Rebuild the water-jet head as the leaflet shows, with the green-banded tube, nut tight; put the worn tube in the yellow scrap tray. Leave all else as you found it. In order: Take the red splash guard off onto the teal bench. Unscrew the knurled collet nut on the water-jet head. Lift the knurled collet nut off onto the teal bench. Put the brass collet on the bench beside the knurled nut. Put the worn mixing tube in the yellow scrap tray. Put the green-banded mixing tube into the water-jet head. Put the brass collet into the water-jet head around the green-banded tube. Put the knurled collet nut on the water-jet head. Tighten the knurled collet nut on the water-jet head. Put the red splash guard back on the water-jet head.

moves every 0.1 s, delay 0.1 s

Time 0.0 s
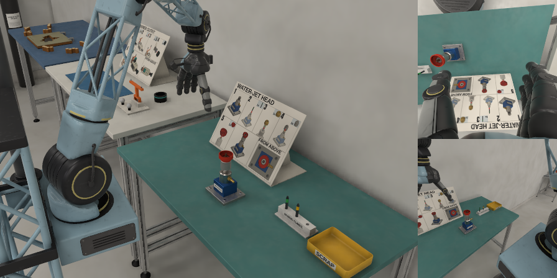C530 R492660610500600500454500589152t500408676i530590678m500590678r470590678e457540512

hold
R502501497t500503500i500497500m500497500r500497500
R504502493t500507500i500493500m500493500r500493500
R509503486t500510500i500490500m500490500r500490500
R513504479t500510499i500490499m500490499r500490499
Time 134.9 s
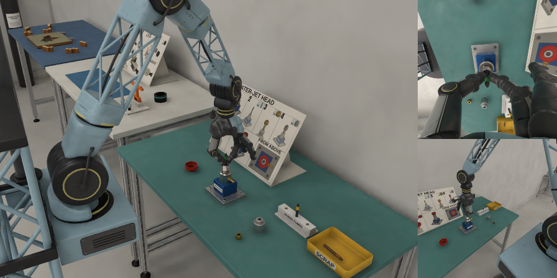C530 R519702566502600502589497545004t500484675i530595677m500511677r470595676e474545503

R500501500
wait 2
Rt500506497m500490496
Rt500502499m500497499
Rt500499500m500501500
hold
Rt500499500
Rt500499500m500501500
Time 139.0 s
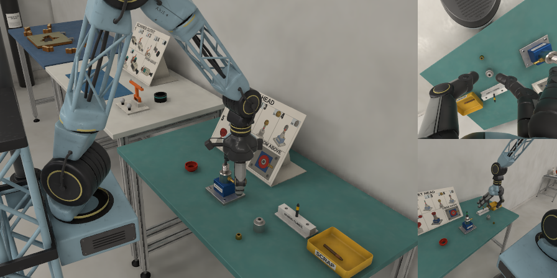C530 R526692510500600500493500600036t500469676i530625657m500529678r470625657e462535470

R501532488499481500500
R500533495500481500500
R500534499500482500500
R500535500500484499500
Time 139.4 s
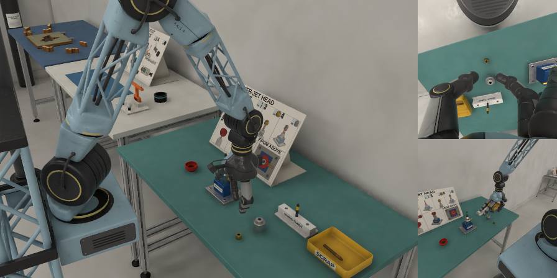C530 R527706506499600500466500594036t500469676i530625657m500529678r470625657e475541467

R500536501500487499500
R500536501500492499500
R501534500
R500529499
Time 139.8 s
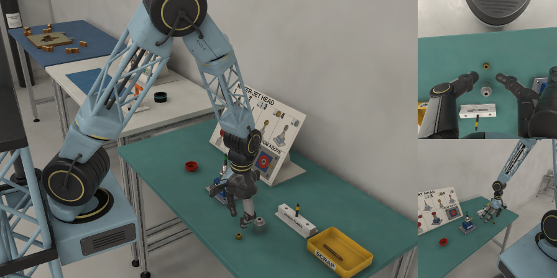C530 R527721507499600500454500589036t500469676i530625657m500529678r470625657e489549470

R499523499
R499517500
R500511500
R500505500
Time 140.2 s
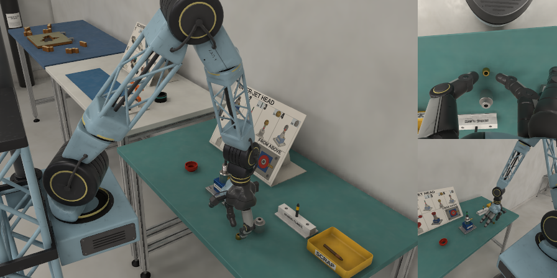C530 R527729507500600500454500589036t500469676i530625657m500529678r470625657e495553474

R500501500
hold
hold
R500501499
R501503499
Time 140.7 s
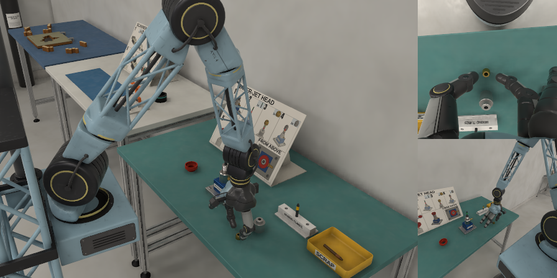C530 R527730507500600500454500589036t500469676i530625657m500529678r470625657e495553475

R501506499
R501507499
R500508499
R501507500
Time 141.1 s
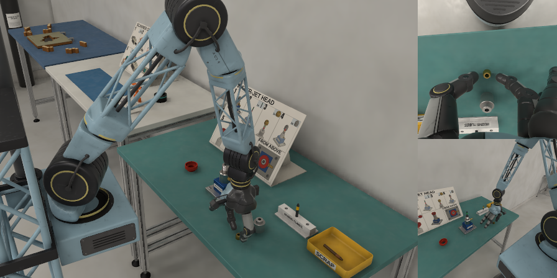C530 R527732506500600500455500589036t500469676i530625657m500529678r470625657e497555476

R501505500
R501503500
hold
hold
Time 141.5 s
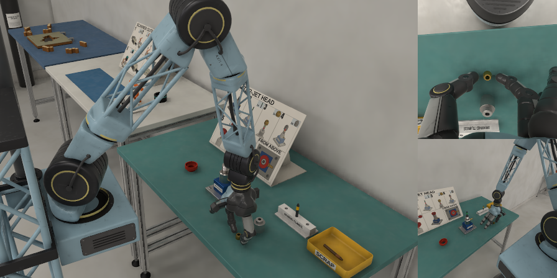C530 R527734506500600500454500589036t500469676i530625657m500529678r470625657e498556477

Rt500501500m500499500
Rt500505500m500496500
R499501500
Rm500496500
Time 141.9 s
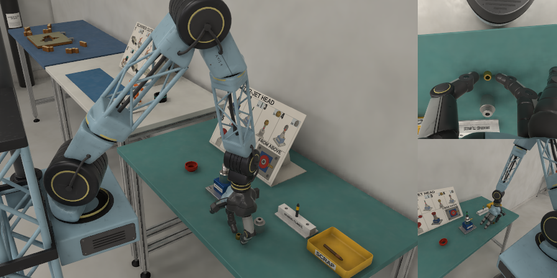C530 R527734506500600500454500589030t500472676i530625657m500526678r470625657e498556477

Rt500504500m500496500
R500501500t500504500m500496500
Rt500504500m500496500
Rt500504500m500496500
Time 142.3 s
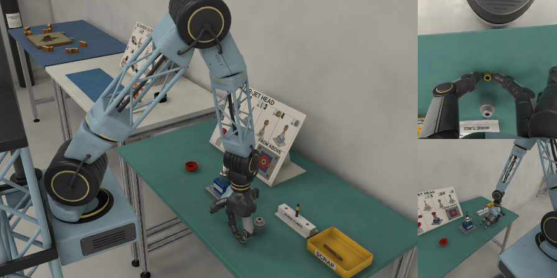C530 R527734506500600500454500589022t500476676i530625657m500521678r470625657e498556478

Rt500504500m500496500
Rt500504500m500495500
Rt500504500m500495500
Rt500499500m500499500
Rt500503499i500499501m500496498r500498501
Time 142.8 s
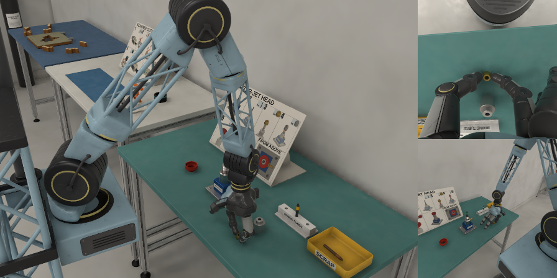C530 R527734506500600500454500589016t500478676i530624657m500517678r470624657e498556478

Rt500505498i500494505m500493497r500494505
Ri500493506r500493506
Ri500492506r500493505
Ri500492506r500492506
Ri500492506r500492505
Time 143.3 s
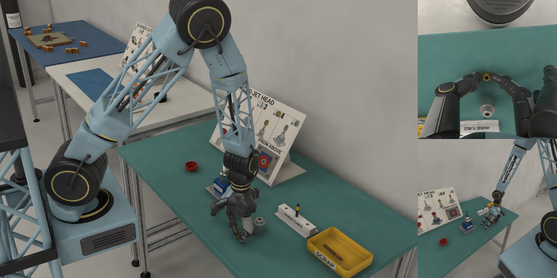C530 R527734506500600500454500589014t500479675i530616663m500516677r470616664e498556477

Ri500494505
Ri500495503r500496503
hold
hold
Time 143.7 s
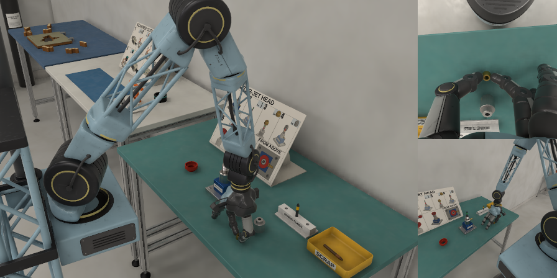C530 R527734506500600500454500589014t500479675i530608669m500516677r470609669e498556477

R500500500
R500499500
R500497500
R500495500
R500493501r500499500
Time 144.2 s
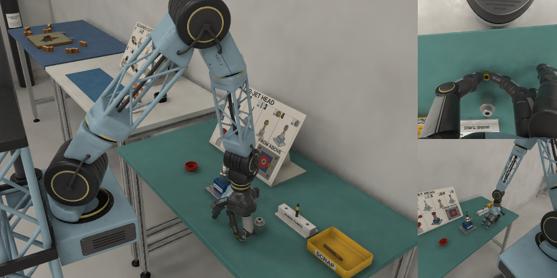C530 R527733506500600500454500589011t500480675i530608669m500515677r470609669e498556477

R500493501
R500493500m500497499
R500493500t500503499i500498501m500497499r500499501
R500493500t500498502i500517488m500504503r500517488
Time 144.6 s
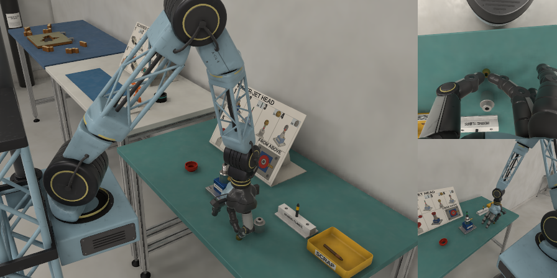C530 R527730506500600500454500589004t500483674i530608669m500510675r470607669e496554475

R500494500t500501502m500502503
Rm500500502r500513490
R500498500t500504500m500496500
Rt500505500m500495500
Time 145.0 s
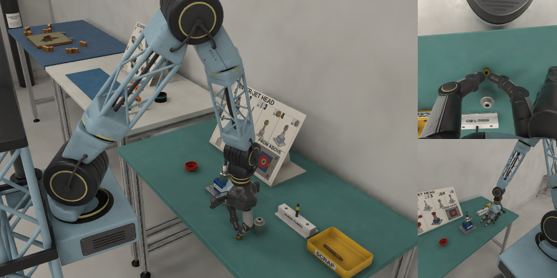C530 R527728506500600500455500589003t500484676i530624658m500511678r470624657e494553474

Rt500505500m500496500
Rt500504500
Rt500501499
Rt500501499m500496498
Rt500492503m500508503
Rt500467509m500523506
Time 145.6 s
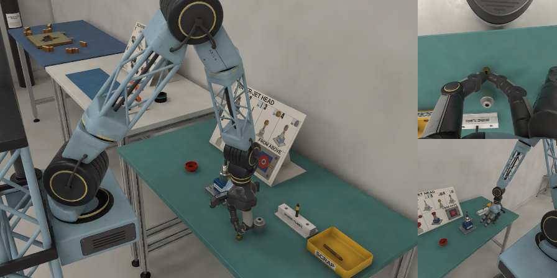C530 R527728506500600500454500589000t500487676i530624657m500508678r470625657e494553474

Rt500443507m500552507
Rt500433498m500559501
Rt500449492m500557493
Rt500470492
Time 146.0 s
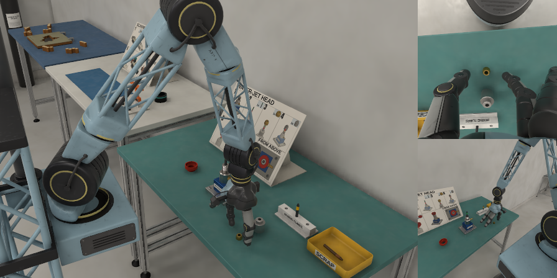C530 R527728506500600500454500589113t500428683i530624657m500564685r470625657e494553474

Rt500486495
hold
Rt500499498m500500499
Rt500504499m500496500
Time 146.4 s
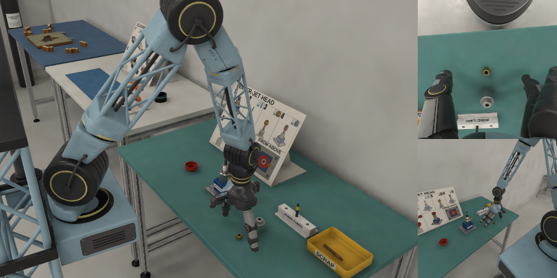C530 R527728506500600500454500589152t500409677i530624657m500589678r470625657e494553474

Rt500507499m500493500
Rt500509499m500491499
Rt500510499m500490499
Rt500509500m500490500
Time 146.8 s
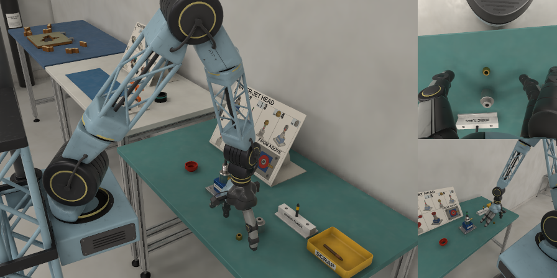C530 R527728506500600500454500589138t500418676i530624657m500579678r470625657e494553474

Rt500507500m500490500
Rt500506500m500489500
Rt500506500m500489500
Rt500507500m500489500
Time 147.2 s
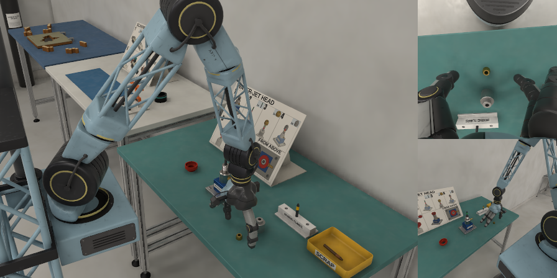C530 R527728506500600500454500589116t500427676i530624657m500566678r470625657e494553474

Rt500508499m500489500
Rt500508499m500489500
Rt500508500m500489500
Rt500509500m500489495
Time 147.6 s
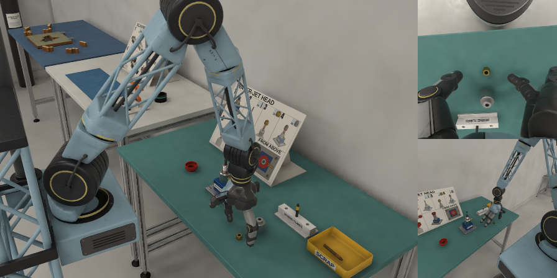C530 R527728506500600500454500589094t500436676i530624657m500553678r470625657e494553474

Rt500509500m500489489
Rt500510500m500489486
Rt500509500m500490488
Rt500509497m500491493
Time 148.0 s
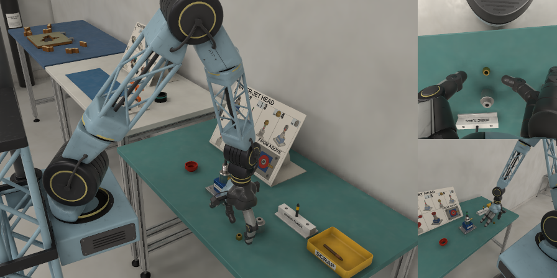C530 R527728506500600500454500589068t500446676i530624657m500537665r470625657e494553474

Rt500510491m500491496
Rt500511487m500498499
Rt500511485m500497499
Rt500510490m500498500
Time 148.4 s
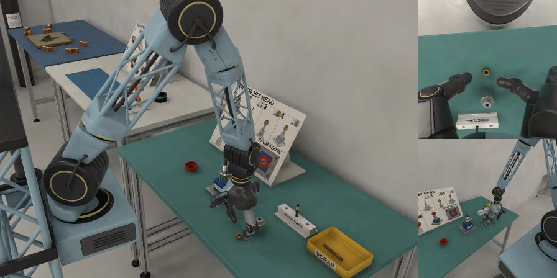C530 R527728506500600500454500589046t500460666i530624657m500529660r470625657e494553474

Rt500508495
Rt500506499
Rt500495504i500499500m500497499r500499501
Rt500494502i500500499m500499500r500499500
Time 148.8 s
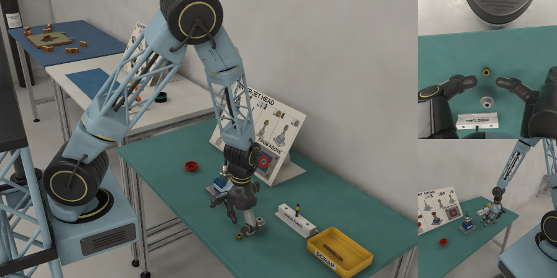C530 R527728506500600500454500589034t500469658i530624657m500527660r470625657e494553474

Rt500498499i500501499m500501500
R500501500t500502498m500501500r500501499
hold
R500501500
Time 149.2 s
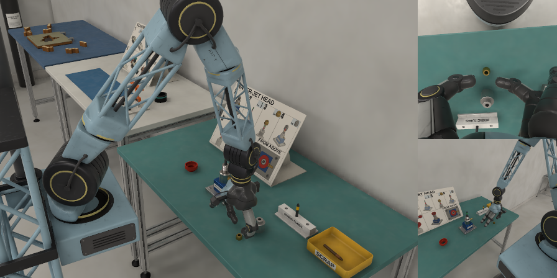C530 R527728506500600500454500589037t500466658i530625656m500526660r470621661e494553474

Rt500504500
R500501500i500499501m500498500r500502498
Rt500504499i500496504m500495499r500499500
R500501500t500501500i500501500m500500501r500502498
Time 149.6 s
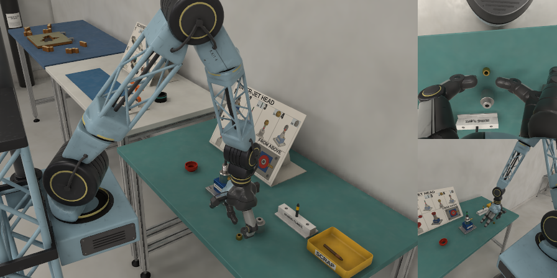C530 R527729506500600500454500589033t500469658i530624657m500525660r470622659e494553474

R500501500t500502500i500501499m500502501r500505496
Rt500501500r500505496
R500501500r500504497
R500501500i500503498m500501500
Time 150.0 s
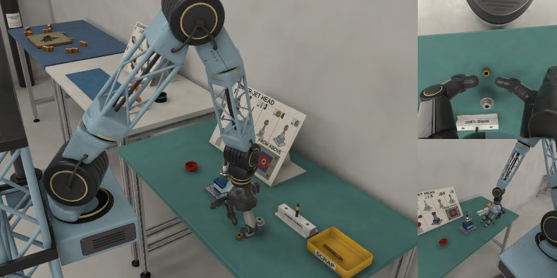C530 R527729506500600500454500589032t500471658i530623659m500526660r470624658e495553474

hold
Ri500501498
R500501500
hold
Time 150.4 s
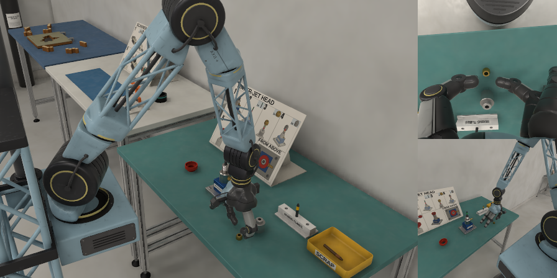C530 R527729506500600500454500589032t500471658i530624657m500527660r470624657e495553474

R500501500i500501500
Ri500500501
R500501499i500500501
hold
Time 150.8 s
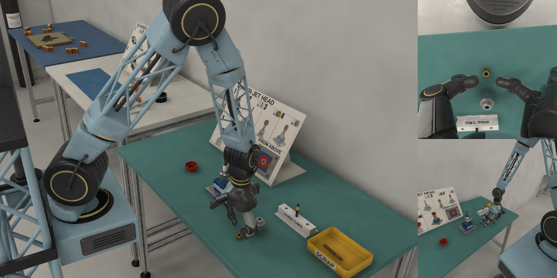C530 R527730506500600500454500589032t500471658i530625657m500527660r470625657e495554475

hold
Ri500501499
hold
R500501500
hold
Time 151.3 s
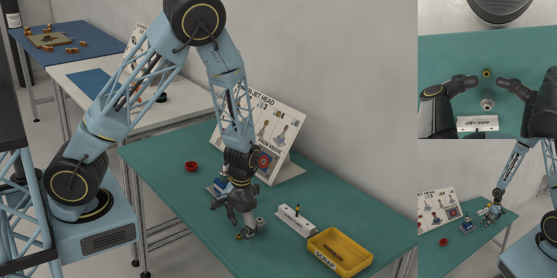C530 R527730506500600500454500589032t500471658i530623658m500527660r470625657e495554475

R500501500
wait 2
R500501500
R500502500
R500504500
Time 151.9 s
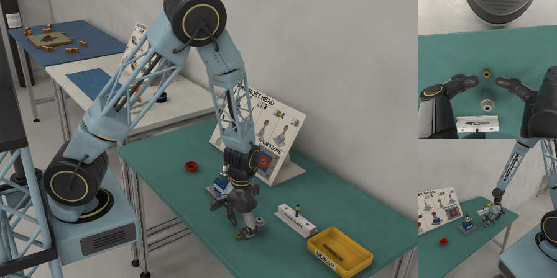C530 R527731506500600500454500589032t500471658i530623658m500527660r470625657e496554475

R499506500
R499508500
R500508500
R500508500
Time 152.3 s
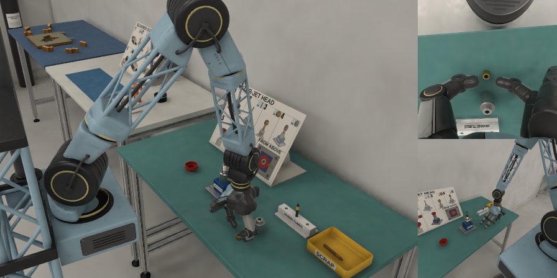C530 R527733506500600500455500589032t500471658i530623658m500527660r470625657e498556476

R500508500
R500507500
R500506500
R500504500
